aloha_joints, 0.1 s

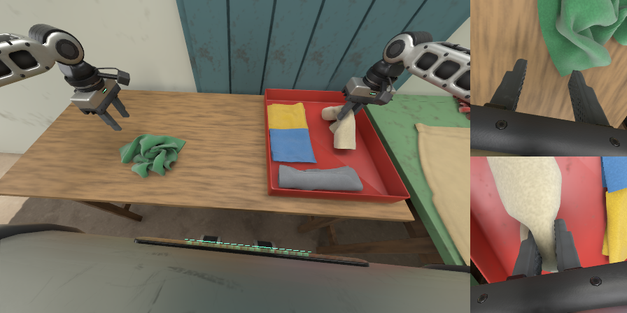R joints 79 47 -84 67 88 -84 -160, 540 -330 891, 0 8 -100, 0 100 8, 15. L joints 84 71 -91 95 87 -84 -64, 435 398 912, 0 1 -100, -100 -3 0, 48. Torso joints 412. Base. Head 5 58. Camera 109 6 1270, 53 5 -85, 9 -100 0
[1.470, 1.231, -1.590, 1.653, 1.520, -1.468, -1.114, 0.43, 1.373, 0.820, -1.459, 1.173, 1.534, -1.459, -2.795, 0.14, 0.412, 0.000, 0.000, 0.000, 0.088, 1.011]

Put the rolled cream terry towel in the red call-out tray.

[1.470, 1.231, -1.590, 1.653, 1.520, -1.469, -1.113, 0.43, 1.337, 0.834, -1.454, 1.104, 1.529, -1.427, -2.881, 0.11, 0.412, 0.000, 0.000, 0.000, 0.088, 1.011]
